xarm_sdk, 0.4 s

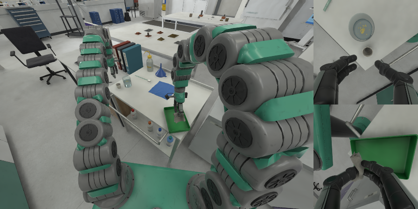R 439 -77 111, -30 -9 -95, 92 24 -31, 0, tips 0 -19 144, 12 -3 145, -12 -2 145. L 758 454 143, 3 1 -100, -97 -25 -3, 41, tips 0 29 145, 12 -28 147, -12 -29 147. Camera 28 9 639, 66 8 -75, 12 -99 0
right.set_servo_cartesian([438.5, -77.3, 111.4, -161.8, 0.7, 104.6])
right.set_gripper_position(0)
right.move_thumb(0.0, -19.1, 144.4)
right.move_index(11.5, -2.6, 145.5)
right.move_middle(-11.5, -1.8, 145.5)
left.set_servo_cartesian([758.0, 453.9, 143.3, -178.0, 0.1, -75.4])
left.set_gripper_position(274)
left.move_thumb(0.0, 29.4, 145.4)
left.move_index(11.5, -28.3, 146.7)
left.move_middle(-11.5, -28.6, 146.7)

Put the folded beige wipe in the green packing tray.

right.set_servo_cartesian([445.1, -75.4, 80.7, -155.8, -0.1, 104.7])
right.move_thumb(0.0, -13.3, 142.4)
right.move_index(11.5, -6.5, 143.6)
right.move_middle(-11.5, -5.9, 143.4)
left.set_gripper_position(275)
left.move_thumb(0.0, 28.6, 145.2)
left.move_index(11.5, -28.1, 146.8)
left.move_middle(-11.5, -29.0, 146.9)
